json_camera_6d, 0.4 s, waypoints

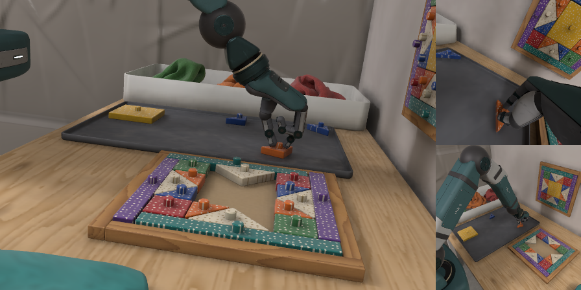R 115 -8 811, -2 86 51, 97 15 -21, 2, tips 16 33 124, 16 58 125, 6 44 72. Base. Camera 1033, 9 -96 -28
{"arm": {"position": [0.115, -0.008, 0.811], "rotation": [0.260, -0.483, 0.836, 0.965, 0.151, -0.212], "gripper": 0.002, "thumb": [0.016, 0.033, 0.124], "index": [0.016, 0.058, 0.125], "middle": [0.006, 0.044, 0.072]}, "base": [0.000, 0.000, 0.000]}

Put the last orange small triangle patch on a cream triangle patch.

{"arm": {"position": [0.116, -0.013, 0.809], "rotation": [0.259, -0.483, 0.836, 0.965, 0.151, -0.212], "gripper": 0.000, "thumb": [0.016, 0.038, 0.123], "index": [0.017, 0.052, 0.124], "middle": [0.006, 0.044, 0.070]}, "base": [0.000, 0.000, 0.000]}
